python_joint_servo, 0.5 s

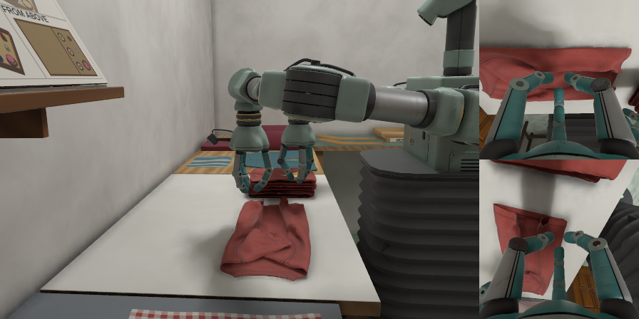R joints 95 26 -87 120 -121 113 73, 400 -73 95, 1 0 -100, -96 28 -1, 19, tips 0 -18 147, 15 8 147, -15 9 147. L joints 100 24 -93 92 -117 110 -28, 519 92 110, 0 0 -100, 50 -87 0, 20, tips 0 18 147, 16 -9 146, -16 -9 146. Torso joints 238. Base. Camera 420 1055 368, 12 -97 -20, -99 -12 -2
right.servo_j([1.667, 0.460, -1.516, 2.087, -2.109, 1.969, 1.272])
right.gripper.move(0.019)
right.move_thumb(0.000, -0.018, 0.147)
right.move_index(0.015, 0.008, 0.147)
right.move_middle(-0.015, 0.009, 0.147)
left.servo_j([1.746, 0.420, -1.630, 1.609, -2.036, 1.917, -0.484])
left.gripper.move(0.020)
left.move_thumb(0.000, 0.018, 0.147)
left.move_index(0.016, -0.009, 0.146)
left.move_middle(-0.016, -0.009, 0.146)
torso.move(0.238)
base.move(0.000, 0.000, 0.000)

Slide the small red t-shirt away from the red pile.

right.servo_j([1.660, 0.460, -1.510, 2.111, -2.111, 1.974, 1.305])
right.gripper.move(0.021)
right.move_thumb(0.000, -0.020, 0.147)
right.move_index(0.017, 0.009, 0.147)
right.move_middle(-0.017, 0.010, 0.147)
left.servo_j([1.748, 0.401, -1.635, 1.589, -2.029, 1.911, -0.527])
left.gripper.move(0.022)
left.move_thumb(0.000, 0.021, 0.147)
left.move_index(0.018, -0.010, 0.146)
left.move_middle(-0.018, -0.010, 0.146)
